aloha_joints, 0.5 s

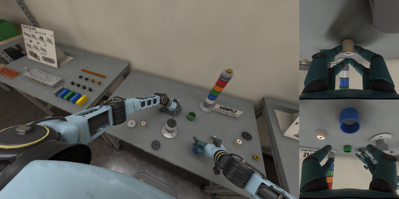R joints 28 63 -74 127 5 -47 -29, 420 -148 112, 62 29 -73, -42 91 0, 80, tips 18 -48 131, 19 48 131, -19 48 131, -19 -48 131. L joints 50 11 -71 39 87 -28 -133, 632 32 32, 44 -52 -73, 77 64 0, 19, tips 18 16 130, 19 -20 131, -19 -6 130, -19 5 130. Torso joints 754. Base. Camera 123 30 709, 57 26 -78, 41 -91 0
[0.869, 0.185, -1.245, 0.687, 1.517, -0.491, -2.323, 0.17, 0.018, 0.016, 0.130, 0.019, -0.020, 0.131, -0.019, -0.006, 0.130, -0.019, 0.005, 0.130, 0.490, 1.096, -1.296, 2.209, 0.089, -0.812, -0.499, 0.71, 0.018, -0.048, 0.131, 0.019, 0.048, 0.131, -0.019, 0.048, 0.131, -0.019, -0.048, 0.131, 0.754, 0.000, 0.000, 0.000]

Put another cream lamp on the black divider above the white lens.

[0.881, 0.223, -1.270, 0.760, 1.474, -0.496, -2.238, 0.04, 0.018, 0.005, 0.127, 0.019, -0.003, 0.125, -0.019, 0.009, 0.122, -0.019, -0.009, 0.123, 0.490, 1.096, -1.296, 2.209, 0.089, -0.812, -0.499, 0.72, 0.018, -0.048, 0.131, 0.019, 0.048, 0.131, -0.019, 0.047, 0.131, -0.019, -0.047, 0.131, 0.754, 0.000, 0.000, 0.000]
